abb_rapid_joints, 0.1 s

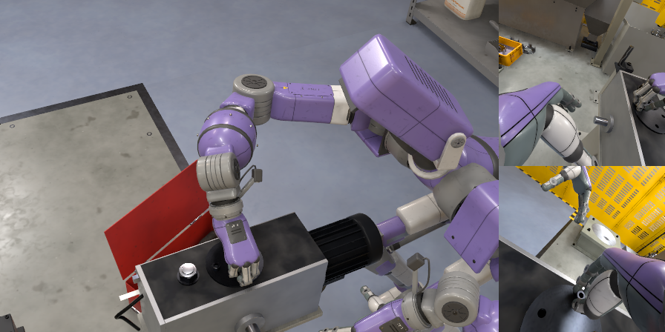R joints 140 31 -82 88 111 -68 -32, 613 -5 642, 0 -1 -100, 5 100 -1, 7, tips 16 35 124, 24 58 126, 6 57 125, -10 43 56. L joints 59 71 11 144 81 -75 96, 489 177 676, 7 -74 -67, -91 -33 27, 96, tips 15 12 123, 21 -106 124, 4 -106 125, -13 -107 122. Torso joints 3. Camera 959 648 1690, -33 -62 -71, -90 43 4
T_ROB_R: MoveAbsJ [139.9,31.4,-81.8,88.0,110.7,-68.0,-32.5], vmax, fine, tool0;
T_ROB_R: g_MoveTo 7.3;
T_ROB_R: Set_thumb [15.5,35.5,123.9];
T_ROB_R: Set_index [23.9,58.2,125.5];
T_ROB_R: Set_middle [5.9,57.2,125.0];
T_ROB_R: Set_ring [-10.0,43.1,55.9];
T_ROB_L: MoveAbsJ [58.7,71.5,10.7,144.1,80.7,-74.6,95.7], vmax, fine, tool0;
T_ROB_L: g_MoveTo 96.0;
T_ROB_L: Set_thumb [15.0,12.0,123.1];
T_ROB_L: Set_index [21.1,-105.6,124.2];
T_ROB_L: Set_middle [3.9,-106.2,125.3];
T_ROB_L: Set_ring [-12.6,-106.9,121.5];
Set_torso [2.5];

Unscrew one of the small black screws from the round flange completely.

T_ROB_R: MoveAbsJ [138.8,25.6,-79.9,76.9,118.5,-79.2,-55.0], vmax, fine, tool0;
T_ROB_R: g_MoveTo 0.0;
T_ROB_R: Set_thumb [15.5,46.5,119.9];
T_ROB_R: Set_index [22.3,50.8,123.1];
T_ROB_R: Set_middle [5.6,51.5,122.8];
T_ROB_R: Set_ring [-10.0,43.3,56.0];
